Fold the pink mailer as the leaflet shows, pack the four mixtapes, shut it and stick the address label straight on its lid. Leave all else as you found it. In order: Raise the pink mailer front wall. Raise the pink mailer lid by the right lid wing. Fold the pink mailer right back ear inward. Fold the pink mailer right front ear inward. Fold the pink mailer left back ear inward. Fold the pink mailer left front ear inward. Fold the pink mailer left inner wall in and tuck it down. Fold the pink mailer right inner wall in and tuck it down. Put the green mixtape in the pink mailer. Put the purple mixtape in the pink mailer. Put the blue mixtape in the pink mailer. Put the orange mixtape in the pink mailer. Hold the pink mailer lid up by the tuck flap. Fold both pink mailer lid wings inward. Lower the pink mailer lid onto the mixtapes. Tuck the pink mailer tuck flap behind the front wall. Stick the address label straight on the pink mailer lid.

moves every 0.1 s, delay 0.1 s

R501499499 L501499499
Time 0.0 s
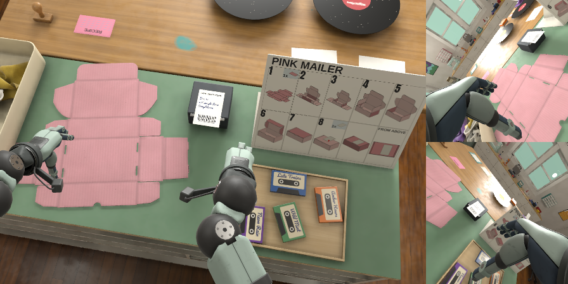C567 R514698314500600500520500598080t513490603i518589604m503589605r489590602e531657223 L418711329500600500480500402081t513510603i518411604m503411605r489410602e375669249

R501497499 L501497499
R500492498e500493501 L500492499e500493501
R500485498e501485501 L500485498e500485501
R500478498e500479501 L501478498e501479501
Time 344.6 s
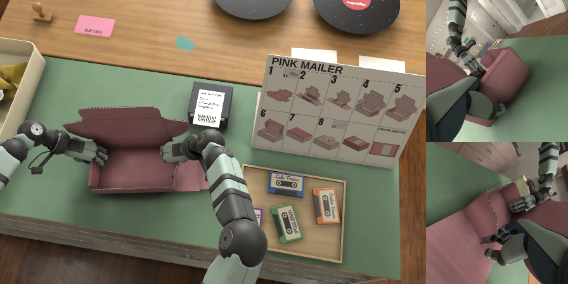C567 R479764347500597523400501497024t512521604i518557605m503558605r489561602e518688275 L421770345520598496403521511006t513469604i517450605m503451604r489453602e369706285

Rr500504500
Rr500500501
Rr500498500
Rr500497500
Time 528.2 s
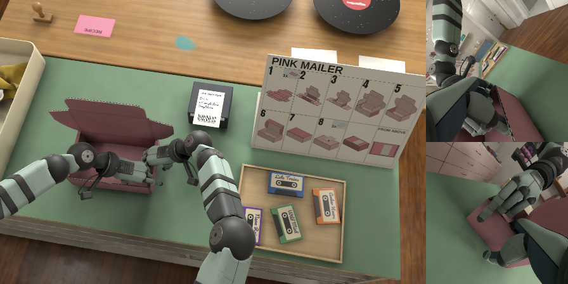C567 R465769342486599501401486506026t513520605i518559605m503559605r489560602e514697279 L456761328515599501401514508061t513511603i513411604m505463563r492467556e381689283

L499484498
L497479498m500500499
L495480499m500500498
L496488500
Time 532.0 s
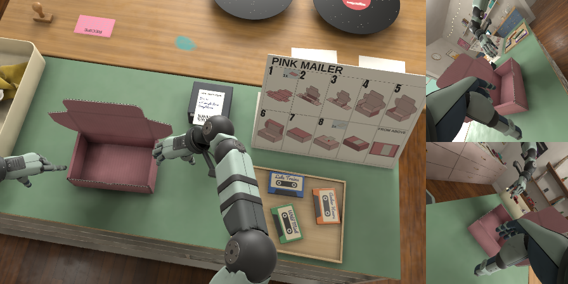C567 R485741334494600500400494501075t512496605i518583605m503582605r489583602e524676266 L399739326516598507410518461061t513511603i513411604m505463562r492467556e337672255

R550504478500495499500
R549504477500495499500
R547504477500496498500
R547505475499496498500
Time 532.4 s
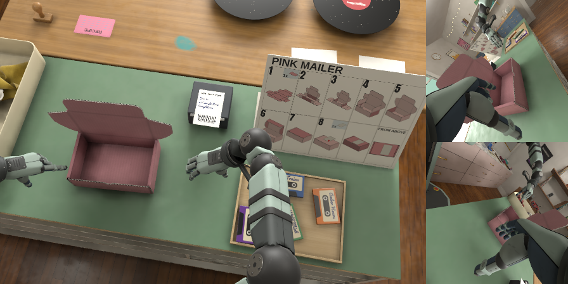C567 R507743325495600500400495494075t512496605i518583605m503582605r489583602e532675259 L399739326516598507410518461061t513511603i513411604m505463562r492467556e337672255

R547505474499495499500
R547508476500495499500
R546511478500495498500
R545514479500495498500
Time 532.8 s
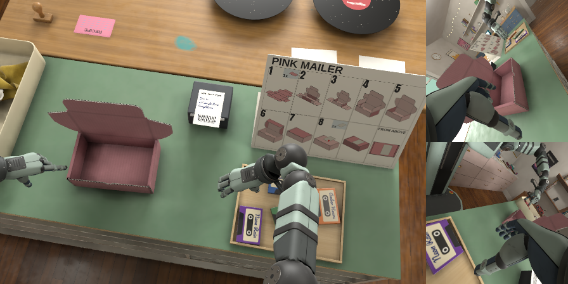C567 R527746315497600500401497488075t512496605i518583605m503582605r489583602e538676254 L399739326516598507410518461061t513511603i513411604m505463562r492467556e337672255

R545517478500495499500
R545518477500495499500
R544518476500495498500
R536515480500496498500
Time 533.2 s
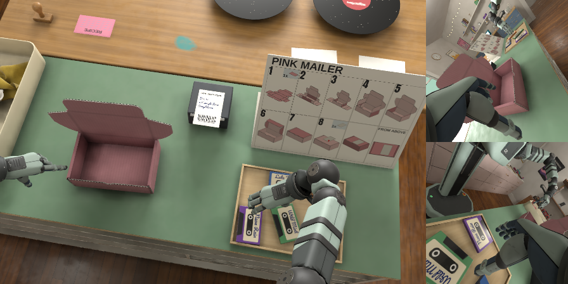C567 R546754306499600500402499480075t512496605i518583605m503582605r489583602e544682252 L399739327516598507410518461061t513511603i513411604m505463562r492467556e337672255

R525511485500497499500e506510499
R513506491
R503501497
hold
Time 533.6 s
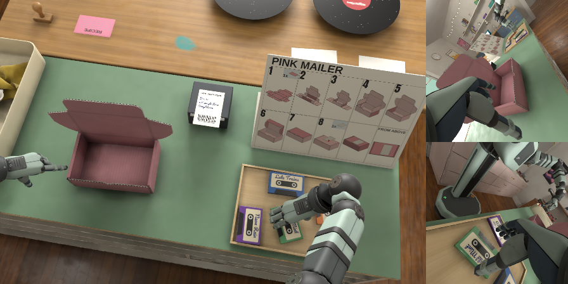C567 R556758301500600500403499477075t512496605i518583605m503582605r489583602e545685251 L399739326516598508410518461061t513511603i513411604m505463562r492467556e337672255

hold
hold
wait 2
R498499499
hold
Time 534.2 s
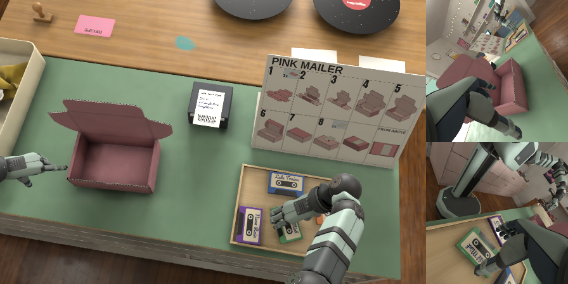C567 R556758301500600499403500477075t512496605i518583605m503582605r489583602e545685252 L399739326516598507410518461061t513511603i513411604m505463562r492467556e337672255

hold
hold
R498507498
R497516497
R498518497
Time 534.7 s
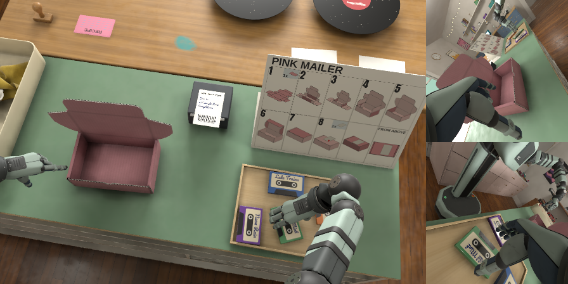C567 R555760301500600499403500477075t512496605i518583605m503582605r489583602e545686252 L399739326516598508410518461061t513511603i513411604m505463562r492467556e337672255

R499515497
R499511498501501499500
R499509498
R499504499
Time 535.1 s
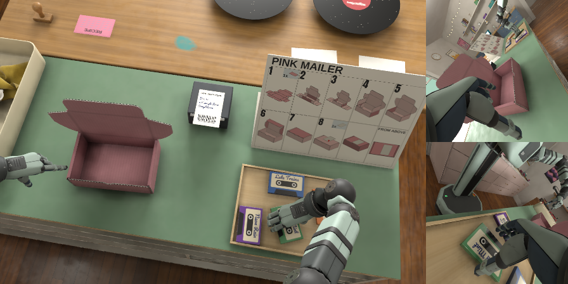C567 R555767300501600500403501478075t512496605i518583605m503582605r489583602e545688253 L399739327516598507410518461061t513511603i513411604m505463562r492467556e337672255

hold
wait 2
Rt500502500i500497500m500496500r500496500
Rt500504500i500495500m500495500r500494500
Rm500495500
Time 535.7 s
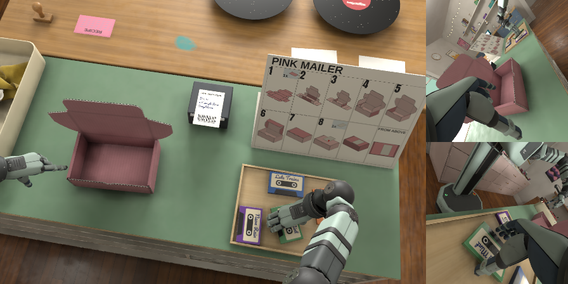C567 R555768300501600500403501478072t513497605i518581605m503581605r489581602e545688253 L399739326516598507410518461061t513511603i513411604m505463562r492467556e337672255

Rt500503500i500496500m500495500r500494500
Rt500503500i500495500m500495500r500494500
Rt500503500i500495500m500495500r500494500
Ri500495500m500495500r500495500
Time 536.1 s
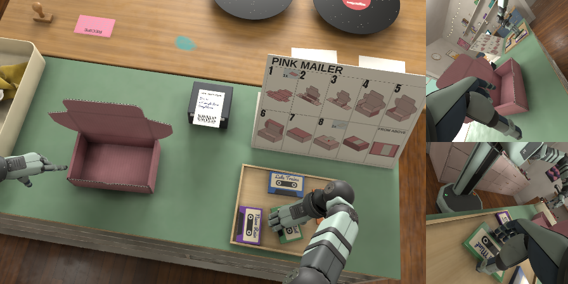C567 R555767300501600500403501478062t513501605i518575605m503575605r489574602e545688253 L399739326516598507410518461061t513511603i513411604m505463562r492467556e337672255

Rt500498500i500495500m500501500r500495500
Rt500504500i500498500m500499500r500498500
Rt500515500i500495500m500497499
Rt500511501i500498500m500497500
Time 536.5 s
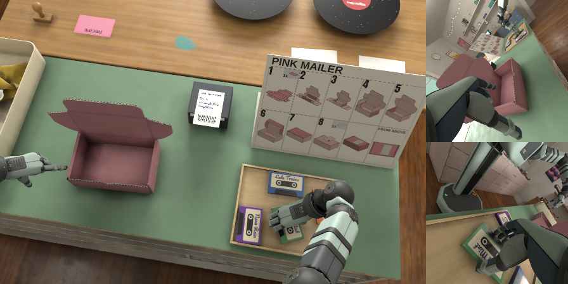C567 R555767300501600500403501478060t513500605i518573605m503574605r489569602e545688253 L399739326516598507410518461061t513511603i513411604m505463562r492467556e337672255

Rt500507500i500497500r500498500
Ri500496500m500497500
Rt500503500i500498500m500498500r500499500
Rt500500501i500501500m500500499r500501500
R500501499t500499500m500501500
Ri500501500m500502500r500502500
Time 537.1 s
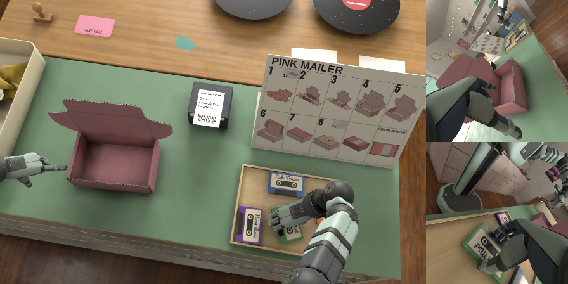C567 R555767300501600500403501478059t512501605i518573605m503573605r489569602e545688253 L399739326516598507410518461061t513511603i513411604m505463562r492467556e337672255

Rt500499500i500501500r500502500
Rt500499500i500502500m500502500r500503500
Rt500495500i500506500m500505500r500507500
Rt500495500i500508500m500507500r500512500
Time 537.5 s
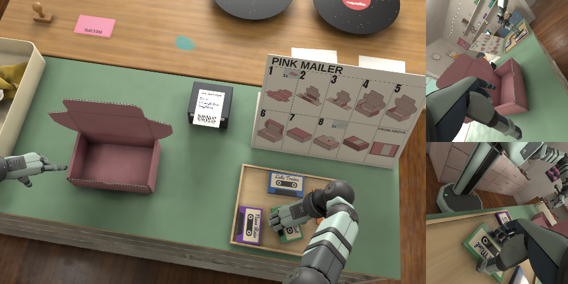C567 R555768300501600500403501478065t512499605i518577605m503576605r489573602e546688253 L399739326516598507410518461061t513511603i513411604m505463562r492467556e337672255

Ri500506500r500512500
Rt500499500i500502500r500506500
Rt500501500
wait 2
R500501498
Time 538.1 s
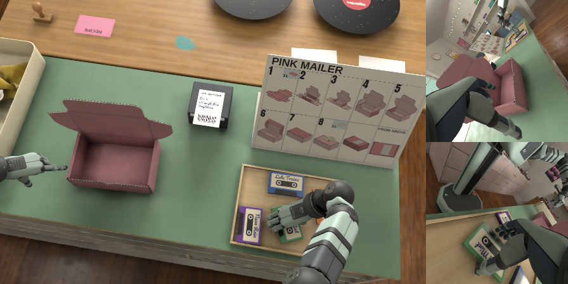C567 R555768300501600500403501478073t512496605i518582605m503582605r489583602e546688253 L399739326516598507410518461061t513511603i513411604m505463562r492467556e337672255

R501504498
hold
R500501499
hold
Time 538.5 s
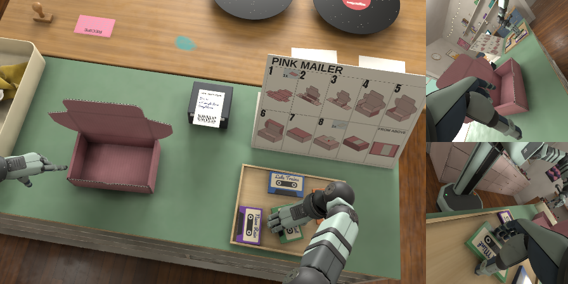C567 R556769300501600500403501478073t512496605i518582605m503582605r489583602e546689254 L399739326516598507410518461061t513511603i513411604m505463562r492467556e337672255

Rm501500500
Rt500501500i500498500m501498500r500498500
Rt500504500i500495500m500495500r500495500
Ri500495500r500495500
Rt500504500i500495500m500494500r500495500
Rt500503500i500495500m500495500r500495500
Rt500503500i500495500m500495500r500495500
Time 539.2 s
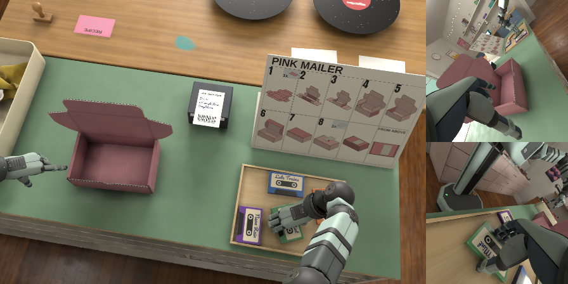C567 R556769300501600500403501478063t513501605i518576605m503577605r489577602e546689254 L399739326516598507410518461061t513511603i513411604m505463562r492467556e337672255

Rt500499500i499500500m500495500r500495500
Ri500501500m500495500r500495500
Rt500504500i500497500m500499500r500499500
Rt500515500i500492500m500499500r500499500
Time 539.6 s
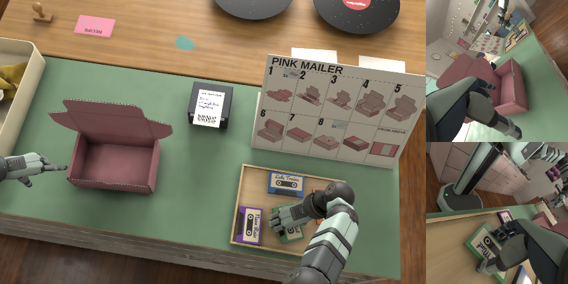C567 R556769300501600500403501478063t513499605i517575605m503573605r489572602e546689254 L399739326516598507410518461061t513511603i513411604m505463562r492467556e337672255

Rt501525499i500487500m500496500r500498500
R499498499t501525499i500487500m500494500
R499493499t500525498i500485499m500492499r501496500
R498487499
